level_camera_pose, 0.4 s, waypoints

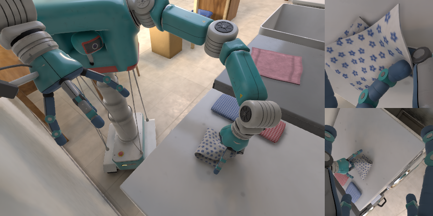R -147 245 200, 47 80 -36, -47 58 67, 126, tips 0 -73 123, 73 0 123, 0 73 124, -73 0 123. L 176 541 269, -19 98 8, 87 20 -44, 0, tips 0 22 120, 92 0 111, 0 31 88, -93 0 111. Camera 572, -5 76 65, 100 6 0
R463561300547580464453558567126t500500500i500500500m500500500r500500500 L544635317481598508587520456000t500500500i500500500m500500500r500500500

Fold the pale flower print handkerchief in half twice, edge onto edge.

L544626317497600501589503455000t500497499m500501499r499500500
